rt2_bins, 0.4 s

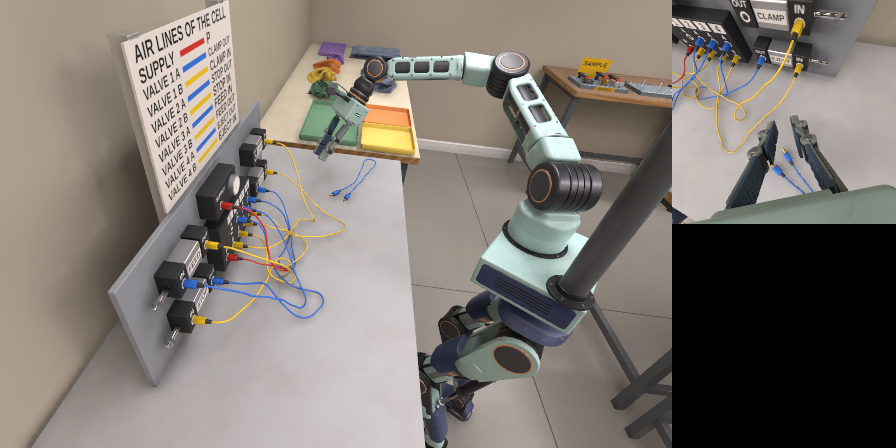R 659 68 161, 22 49 -84, 92 -40 1, 25. Base. Camera 3 850 692, 46 -63 -62, -76 -64 8

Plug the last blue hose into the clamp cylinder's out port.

0 101 95 77 127 129 182 209 128 128 128
